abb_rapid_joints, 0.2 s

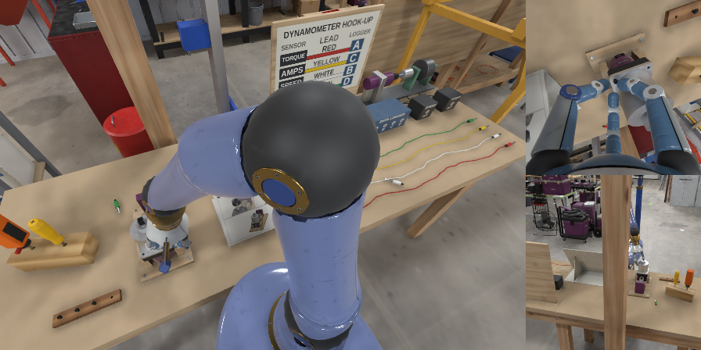R joints -31 6 5 134 5 23 -14, 359 231 138, 21 21 -96, 67 68 29, 14, tips 0 -15 147, 13 7 147, -13 8 147. Torso joints 592. Base. Camera 11 121 732, 59 -25 -77, -39 -92 0
MoveAbsJ [-30.7,5.7,5.3,134.4,5.5,23.2,-14.4], vmax, fine, tool0;
g_MoveTo 14.4;
Set_thumb [0.0,-15.2,146.6];
Set_index [13.3,7.5,147.1];
Set_middle [-12.9,7.8,147.0];
Set_torso [591.8];
Set_base [0.0,0.0,0.0];

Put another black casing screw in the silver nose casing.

MoveAbsJ [-30.6,4.2,5.3,134.0,5.4,25.3,-14.3], vmax, fine, tool0;
g_MoveTo 20.8;
Set_thumb [0.0,-18.5,146.6];
Set_index [16.0,9.6,147.1];
Set_middle [-15.6,9.6,147.0];
Set_base [0.0,-0.1,0.0];
